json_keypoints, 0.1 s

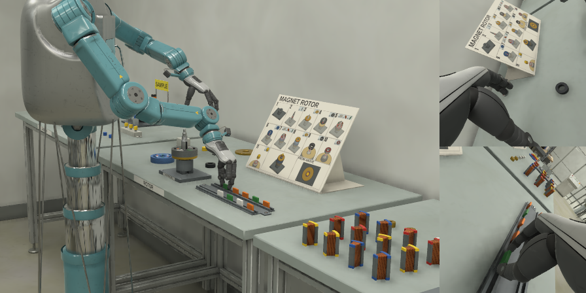R 498 -226 27, 1 0 -100, 49 -87 0, 15, tips 16 25 125, 15 66 126, 6 44 74. L 409 230 193, 0 0 -100, -94 34 0, 96, tips 15 12 123, 22 -105 124, 4 -106 126. Base. Camera 430 -2204 551, 2 98 -20, 100 -2 1
{"right": {"points": [497.6, -226.3, 147.3, 489.7, -211.3, 27.2, 506.8, -241.4, 27.4], "thumb": [15.7, 25.2, 124.7], "index": [15.4, 66.1, 125.8], "middle": [6.1, 43.6, 74.0]}, "left": {"points": [408.5, 230.0, 313.0, 354.0, 249.7, 193.0, 463.2, 210.7, 193.0], "thumb": [14.9, 12.1, 123.0], "index": [21.7, -105.4, 124.0], "middle": [3.6, -105.6, 125.7]}, "base": [0.0, 0.0, 0.000]}

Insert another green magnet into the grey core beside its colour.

{"right": {"points": [497.5, -226.2, 147.7, 491.2, -214.0, 27.6, 505.2, -238.6, 27.7], "thumb": [15.2, 28.9, 124.7], "index": [15.4, 61.7, 125.8], "middle": [6.1, 43.6, 74.1]}, "left": {"points": [408.2, 229.7, 312.9, 353.7, 249.5, 192.9, 463.0, 210.8, 192.9], "thumb": [15.0, 12.3, 123.0], "index": [21.7, -105.4, 123.9], "middle": [3.6, -105.1, 125.7]}, "base": [0.0, -0.2, 0.000]}
